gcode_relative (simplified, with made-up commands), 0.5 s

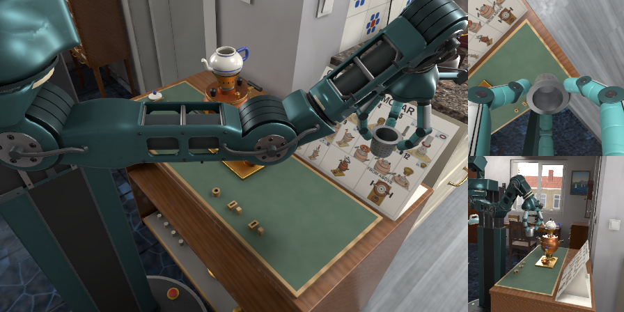R 356 526 380, 0 0 -100, 37 -93 0, 51, tips 0 -31 152, 30 17 152, -30 17 152. Base. Camera 563 -23 778, -57 47 -67, 63 77 0

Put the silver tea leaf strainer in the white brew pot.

G91 G1 X9.0 Y9.3 Z60.8 A0.2 B-0.2 C-1.8 S35.9
